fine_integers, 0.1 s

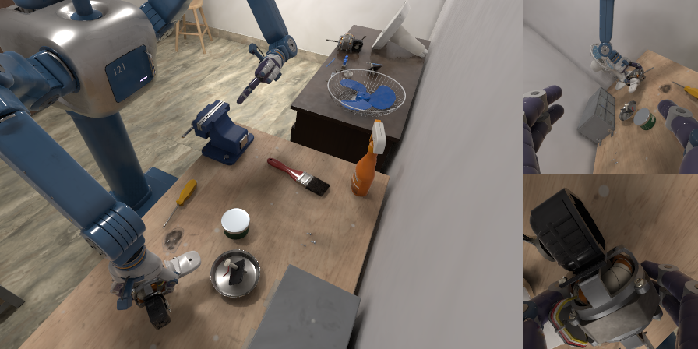R 569 -434 72, -1 -2 -100, -85 -53 1, 63, tips 0 -40 145, 12 39 147, -12 43 147. L 542 83 274, 8 -100 -3, -64 -3 -77, 104, tips 0 61 146, 12 -60 146, -12 -60 147. Camera 889 -551 726, -30 60 -74, 89 46 2
56875,-43449,7237,27365,-15076,43,6342,0,-3984,14468,1151,3855,14661,-1152,4282,14681,54230,8292,27409,7500,-18488,18489,10369,0,6104,14589,1152,-5963,14646,-1152,-5988,14664

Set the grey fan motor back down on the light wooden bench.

56841,-43390,7277,27386,-15071,137,4868,0,-443,13395,1151,624,13852,-1151,1279,14074,54091,8381,27487,7475,-18484,18508,10349,0,6099,14593,1152,-5945,14612,-1152,-6048,14662
